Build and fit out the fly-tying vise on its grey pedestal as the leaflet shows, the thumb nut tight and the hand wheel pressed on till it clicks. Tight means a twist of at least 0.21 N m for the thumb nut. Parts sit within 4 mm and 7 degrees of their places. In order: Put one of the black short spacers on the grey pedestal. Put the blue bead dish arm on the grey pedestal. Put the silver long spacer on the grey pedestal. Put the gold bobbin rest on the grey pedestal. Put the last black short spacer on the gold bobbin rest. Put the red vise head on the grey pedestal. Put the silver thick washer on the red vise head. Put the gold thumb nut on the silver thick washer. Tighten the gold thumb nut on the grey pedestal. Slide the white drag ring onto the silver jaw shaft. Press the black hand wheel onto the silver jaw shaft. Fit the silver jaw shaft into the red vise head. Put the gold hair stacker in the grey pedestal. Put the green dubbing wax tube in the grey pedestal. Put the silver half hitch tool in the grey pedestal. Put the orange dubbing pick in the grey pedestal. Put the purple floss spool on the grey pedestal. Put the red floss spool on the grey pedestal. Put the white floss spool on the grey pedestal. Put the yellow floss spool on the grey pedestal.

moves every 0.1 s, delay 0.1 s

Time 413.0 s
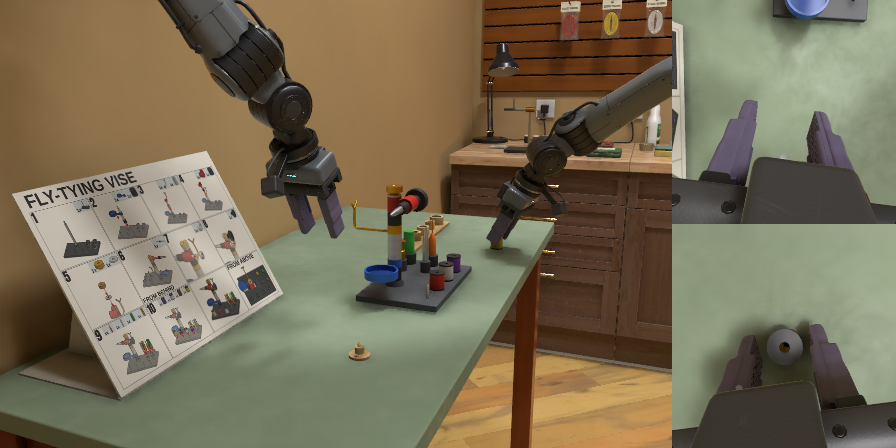C514 R589601608462589527558500582042e670500554 L495564496523591535583500445044e432443456

R498503502
R499503501
R499503501
hold
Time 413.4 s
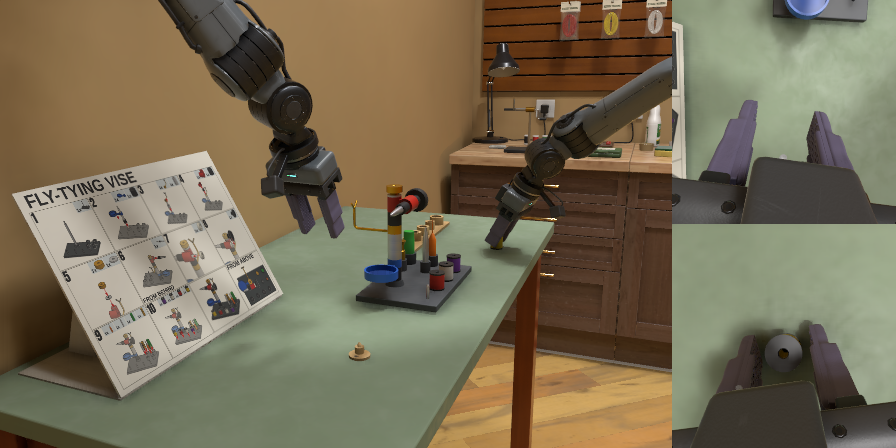C514 R588603609462589527558500582042e669501554 L495564496523591535583500445044e432443456

hold
hold
R500500500500500500495
R500500500
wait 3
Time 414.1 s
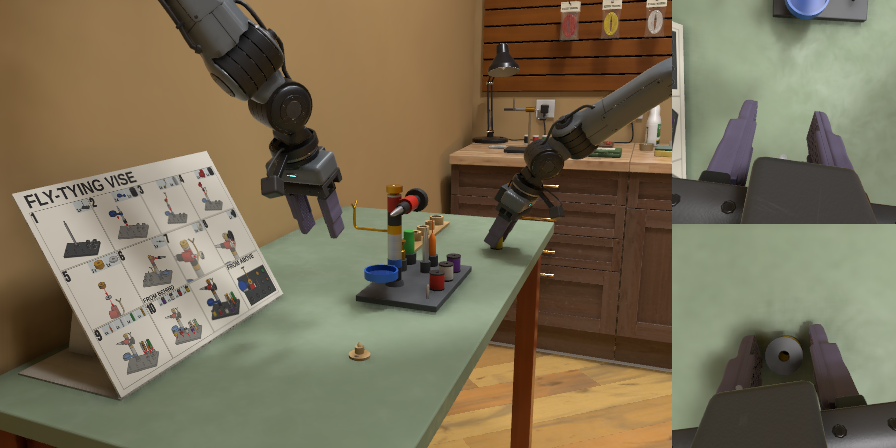C514 R588603609462588527558500582042e668501555 L495564496523591535583500445044e432443456

R500500500500500500495
hold
R500500500500500500495
hold
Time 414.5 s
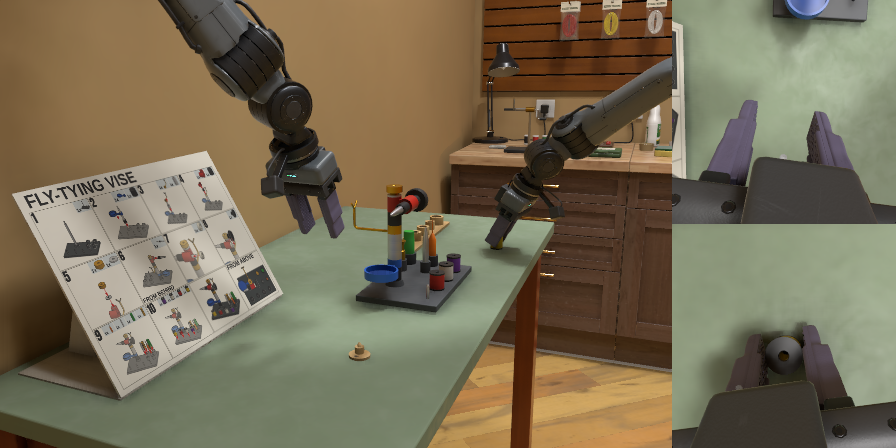C514 R588603609462588527558500582032e668501555 L495564496523591535583500445044e432443456

R500500500500500500495
hold
hold
R500500500500500500505
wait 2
R500490500
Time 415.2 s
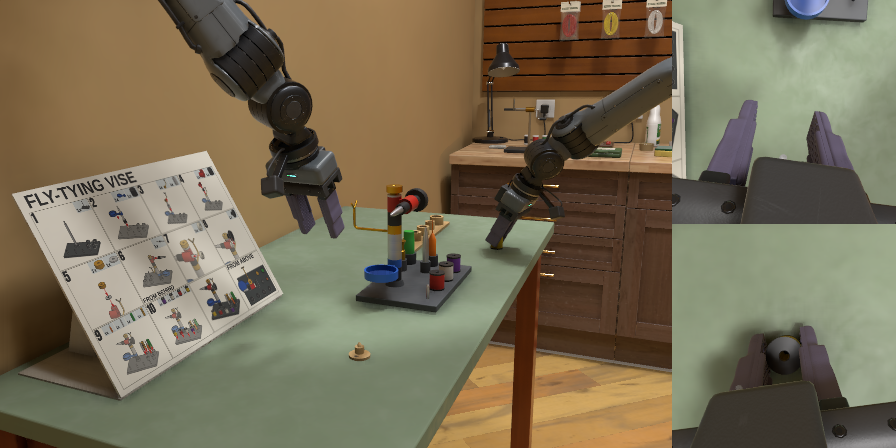C514 R588603609462588527558500582027e668501555 L495564496523591535583500445044e432443456

R500479498
R496473489
R488473478500498500500e514492497
R481481466500497500500
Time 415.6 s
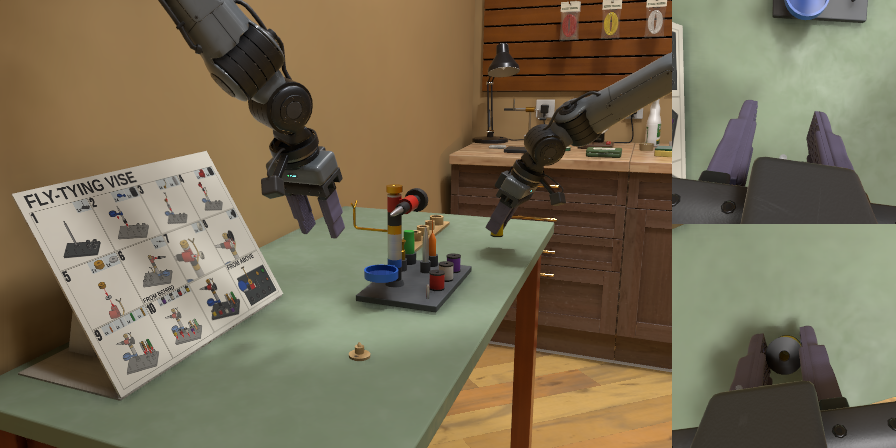C514 R587594606462588527557500582027e673498554 L495564496523591535583500445044e432443456

R478490460500497500500
R477495455500497500500
R479496455500496500500
R479496456500496501500
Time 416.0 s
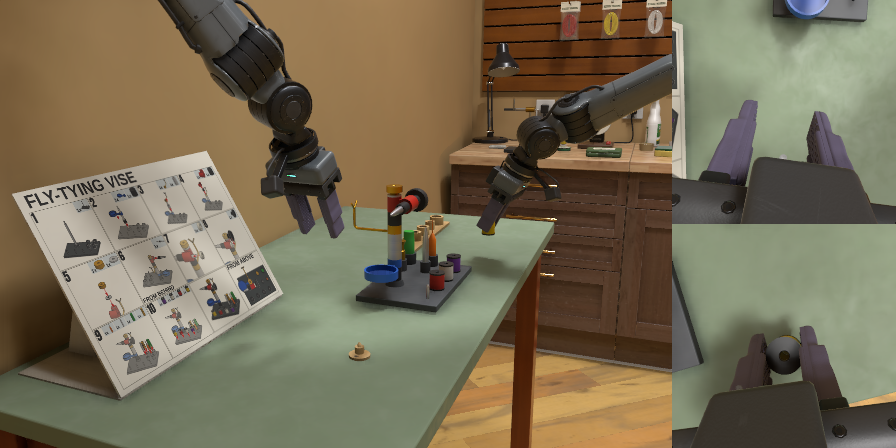C514 R578589588461589525553500585027e675499549 L495564496523591535583500445044e432443456

R478497456500496501500
R477499457500497500500
R477499458500497500500
R476499458500496500500e487510490
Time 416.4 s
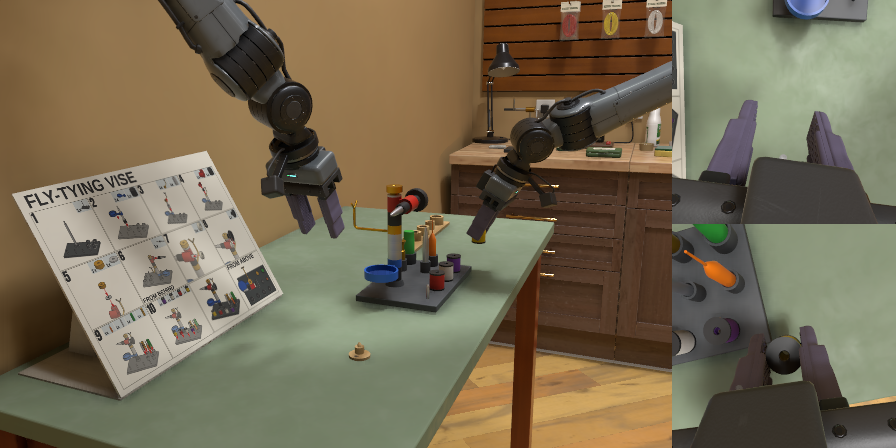C514 R568588568459588522548500588027e672502543 L495564496523591535583500445044e432443456

R475499458500496500500
R474499458500496500500
R474499457500496500500
R476499458500496500500
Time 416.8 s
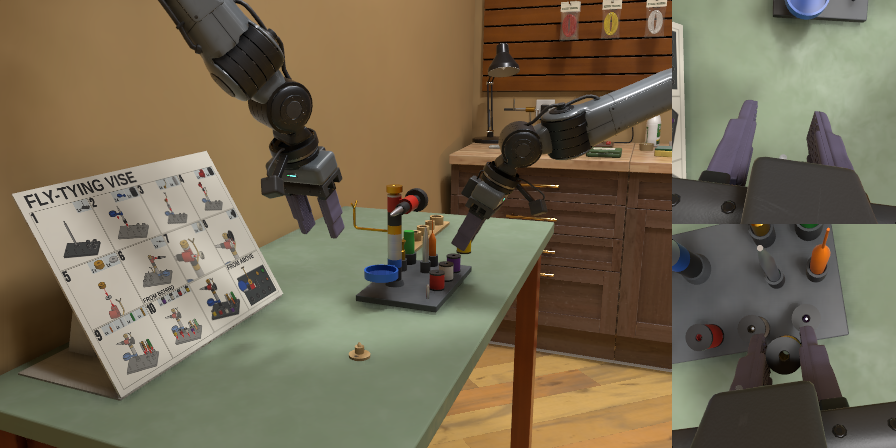C514 R557588549458588520543500590027e666507537 L495564496523591535583500445044e432443456

R477498459500497500500
R476499460500497500500
R473500461500496500500e473510490
R473500469
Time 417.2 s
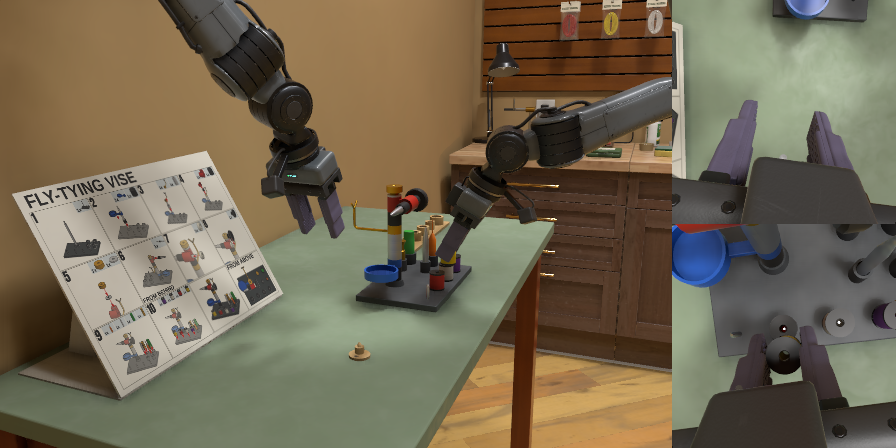C514 R547587531457588517538501593027e656512531 L495564496523591535583500445044e432443456

R476501478500498500500
R484506486
R493511494
R498510498
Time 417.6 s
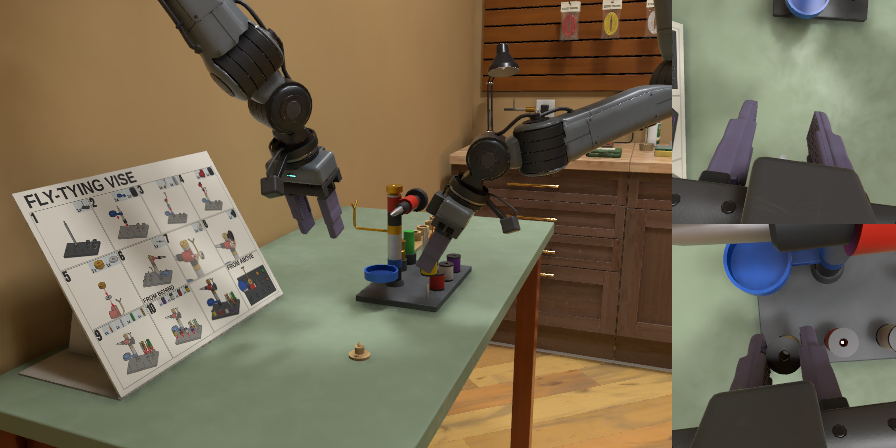C514 R538589522456588516535500594027e646515527 L495564496523591535583500445044e432443456

R500506500
R501503500
R500502499
hold
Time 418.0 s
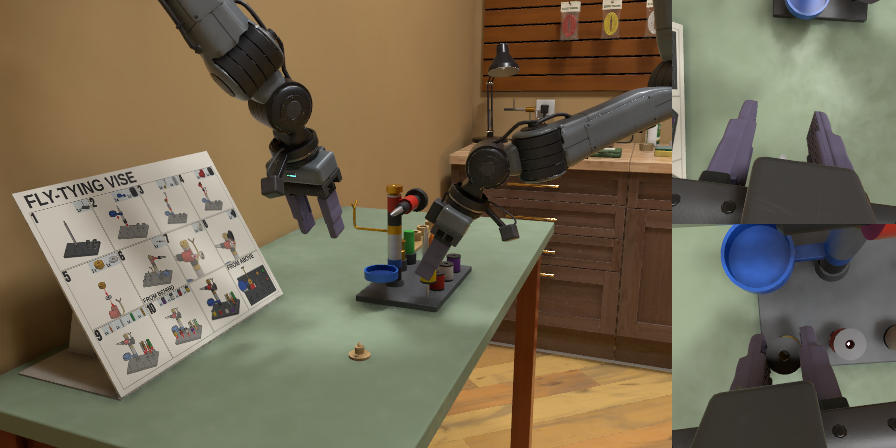C514 R538592522456588516535500594027e645515526 L495564496523591535583500445044e432443456

hold
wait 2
R500501501
hold
R501501501
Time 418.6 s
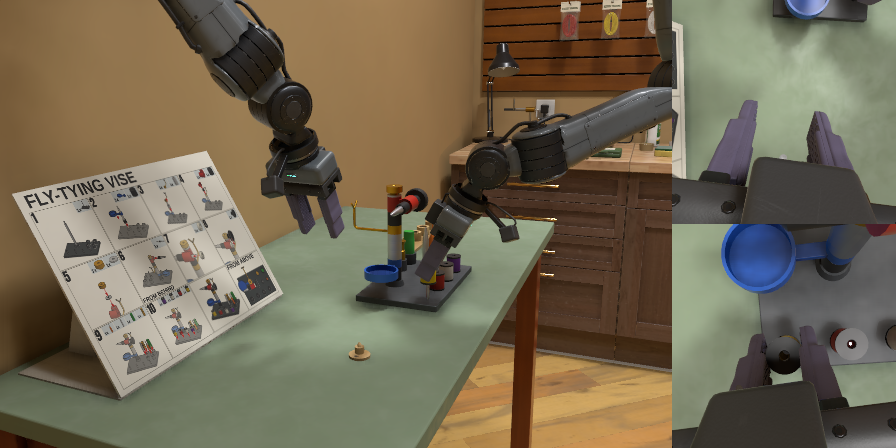C514 R538592522456588516535501594027e645515526 L495564496523591535583500445044e432443456

R501501501
R500502501
hold
R500501500
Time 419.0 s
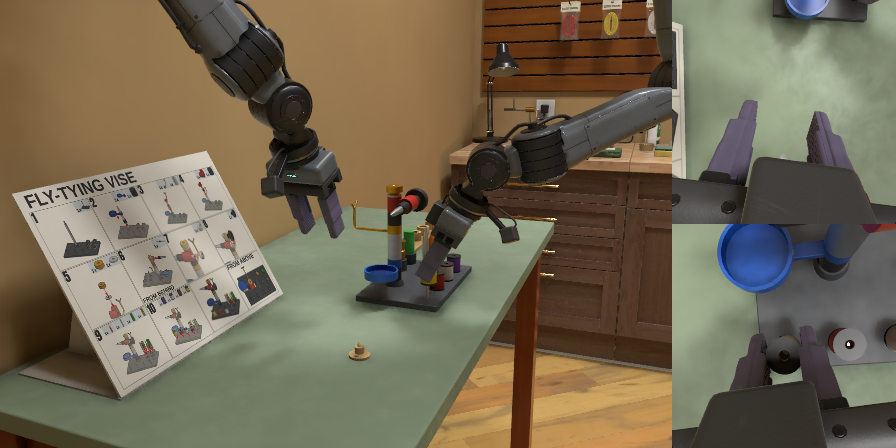C514 R538593522456588516535501594027e645515526 L495564496523591535583500445044e432443456

R500502500
R500503500
R499503499
R500503500
